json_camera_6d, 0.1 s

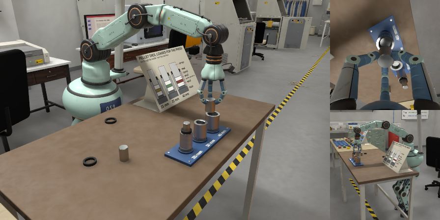R 183 -41 1017, 0 92 40, -5 40 -92, 33, tips 0 -23 146, 21 13 146, -22 13 146. Base. Camera 511, 0 -92 -39
{"arm": {"position": [0.183, -0.041, 1.017], "rotation": [0.999, 0.021, -0.049, -0.053, 0.398, -0.916], "gripper": 0.033, "thumb": [0.000, -0.023, 0.146], "index": [0.021, 0.013, 0.146], "middle": [-0.022, 0.013, 0.146]}, "base": [0.000, 0.000, 0.000]}

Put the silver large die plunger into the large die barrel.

{"arm": {"position": [0.195, -0.039, 1.025], "rotation": [0.999, 0.021, -0.048, -0.052, 0.398, -0.916], "gripper": 0.018, "thumb": [0.000, 0.000, 0.134], "index": [-0.008, -0.005, 0.127], "middle": [0.007, -0.003, 0.128]}, "base": [0.000, 0.000, 0.000]}
